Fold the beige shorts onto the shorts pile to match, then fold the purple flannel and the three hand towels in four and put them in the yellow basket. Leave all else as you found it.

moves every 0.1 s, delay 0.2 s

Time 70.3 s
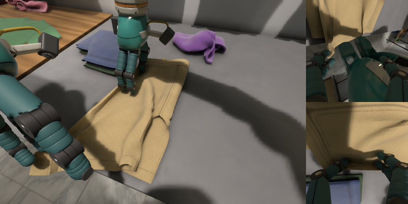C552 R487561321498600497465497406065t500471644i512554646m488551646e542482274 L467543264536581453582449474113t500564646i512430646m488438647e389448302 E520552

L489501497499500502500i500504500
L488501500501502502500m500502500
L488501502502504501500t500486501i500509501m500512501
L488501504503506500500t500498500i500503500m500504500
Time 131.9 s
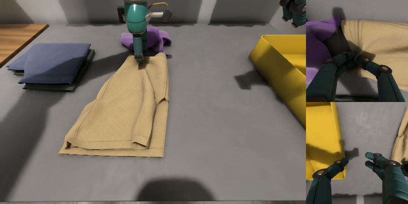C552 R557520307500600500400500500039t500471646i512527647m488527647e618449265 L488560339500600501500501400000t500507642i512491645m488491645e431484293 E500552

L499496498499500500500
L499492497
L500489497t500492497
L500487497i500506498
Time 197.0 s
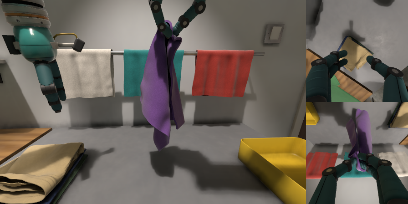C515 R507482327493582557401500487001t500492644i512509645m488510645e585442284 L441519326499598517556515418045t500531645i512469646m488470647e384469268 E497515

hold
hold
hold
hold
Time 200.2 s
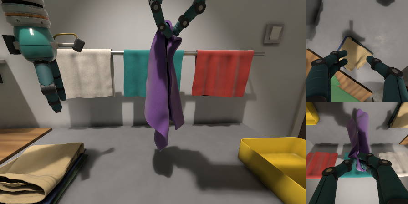C515 R507482327493582557401500487001t500492644i512509645m488510645e585442284 L441519326499598517556515418045t500531645i512469646m488470647e384469268 E497515

hold
hold
hold
hold
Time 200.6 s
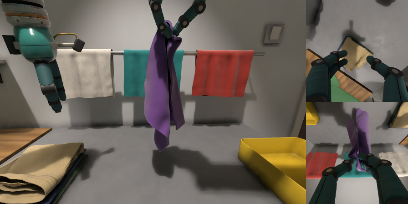C515 R507482327493582557401500487001t500492644i512509645m488510645e585442284 L441519326499598517556515418045t500531645i512469646m488470647e384469268 E497515

hold
hold
hold
hold
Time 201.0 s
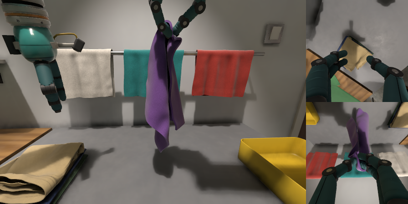C515 R507482327493582557401500487001t500492644i512509645m488510645e585442284 L441519326499598517556515418045t500531645i512469646m488470647e384469268 E497515

hold
hold
hold
hold
hold
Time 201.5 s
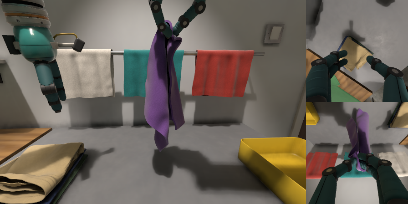C515 R507482327493582557401500487001t500492644i512509645m488510645e585442284 L441519326499598517556515418045t500531645i512469646m488470647e384469268 E497515

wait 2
L503501498501500498500
L505502496503500496500
L508502494504499494500
L510503492505499491500
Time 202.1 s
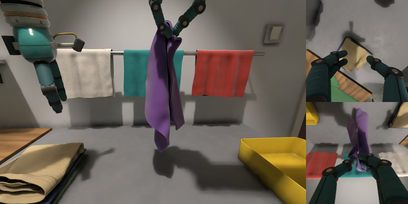C515 R507482327493582557401500487001t500492644i512509645m488510645e585442284 L442520326501598519556515418045t500531645i512469646m488470647e384469268 E497515

L512505490507499489500
L513506488508499488500
L515506488507499488500
L515506488507500488500
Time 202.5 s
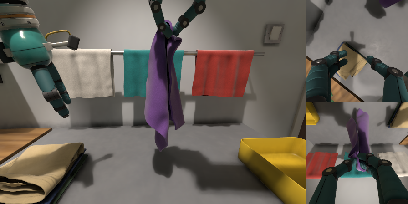C515 R507482327493582557401500487001t500492644i512509645m488510645e585442284 L447521322514595528559514421045t500531645i512469646m488470647e379471263 E497515

L515506488508500488500
L515507488508499487500
L515506488508499487500
L515506488508499488500e490508485
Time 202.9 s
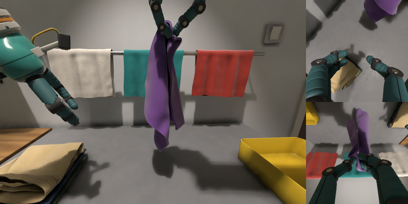C515 R507482327493582557401500487001t500492644i512509645m488510646e585442284 L454524317531587539562512423045t500531645i512469646m488470647e373475256 E497515

L516506488507499488500
L516507488507500487500
R500499500 L515507488508499487500
L515507488508499488500
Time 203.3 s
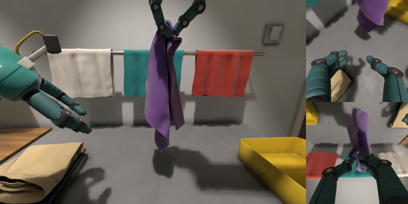C515 R507482327493582557401500487001t500492644i512509645m488510646e585442284 L462526312545575549566509425045t500531645i512469646m488470647e369480250 E497515

L516507488508500488500
L516507488508499488500
L516507488508499488500
L515506488508499488500e504543479
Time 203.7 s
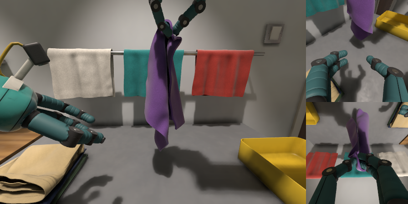C515 R507481327493582557401500487001t500492644i512509645m488510646e585442284 L469529307558558557568505427045t500531645i512469646m488470647e367490244 E497515

L514505489507499489500e507547475
L512505491506500490500e510546475
Re499497500 L509504494505500493500e510536478
L505503496503499495500
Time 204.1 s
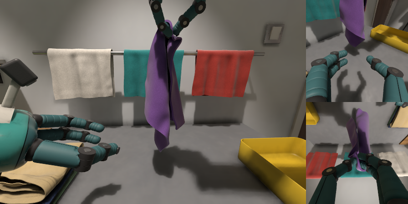C515 R507482327493582557401500487001t500492644i512509645m488510646e585442284 L475531302565543563569502428045t500531645i512469646m488470647e369509235 E497515

L503500498502499497500
L501502499
hold
hold
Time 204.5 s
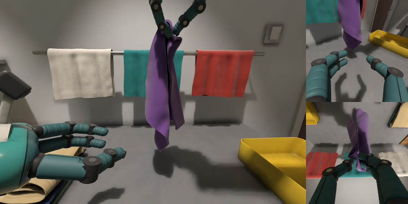C515 R507481327493582557401500487001t500492644i512509645m488510646e585441283 L478532300567534565570500428045t500531645i512469646m488470647e372520228 E497515

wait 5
R500500500500498499500
R501500500500496499500
R502501501501493499500
R502501501501489499500
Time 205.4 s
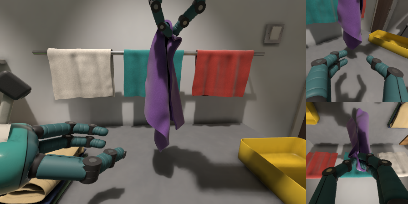C515 R507482327493582556401501486001t500492644i512509645m488510646e585441283 L478532300567534566570500428045t500531645i512469646m488470647e372520228 E497515

R503501501501487499500
R502501501501486499500
R502502501501485498500
R502502501501485498500
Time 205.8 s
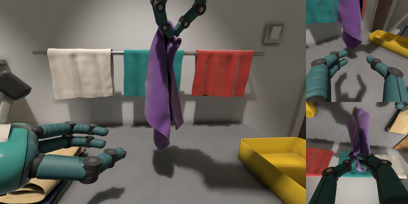C515 R508482328487582556403502474001t500492644i512509645m488510646e589443282 L478532300567534566570500428045t500531645i512469646m488470647e372520228 E497515

R502501501502486499500i500494498
R503502501502485499500
R503502501501485498500
R502501502501485498500
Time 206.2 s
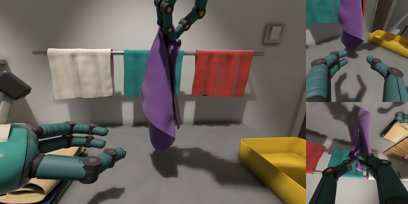C515 R508483328477581553412505453001t500492644i512509645m488510645e595446280 L478532300567534566570500428045t500531645i512469646m488470647e372520228 E497515

R502501502501485499500
R502502501501486499500m500494498
R503501501501486498500
R502501502501485498500e507503497
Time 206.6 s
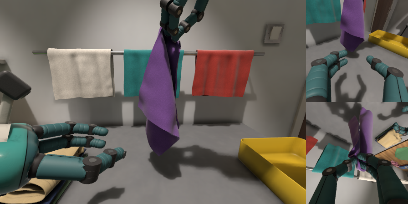C515 R509483329465581548427509432000t500492644i512509645m488510645e600449279 L478532300567534566570500428045t500531645i512469646m488470647e372520228 E497515

R502502502501485499500
R502502502501485499500
R503500502502485498500
R502501501502485498500
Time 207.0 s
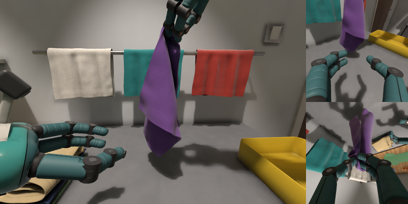C515 R510484329457581540445511418000t500492644i512509645m488510646e603451278 L478532300567534565570500428045t500531645i512469646m488470647e372520228 E497515

R502502501501486498500
R502502502501486499500t500506498i500496499m500494498
R502501502501485499500
R502501501501485498500
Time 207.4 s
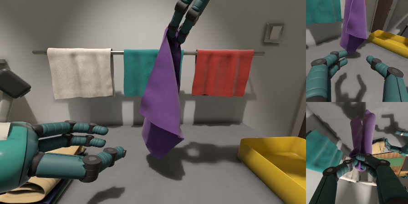C515 R511484330452582531465515408000t500494643i512505644m488509645e604454278 L478532300567534566570500428045t500531645i512469646m488470647e372520228 E497515

R501501501502485498500
R501502502502485498500t500506497i500498499m500493497e496503503
R502502502501485498500
R502501502501486498500
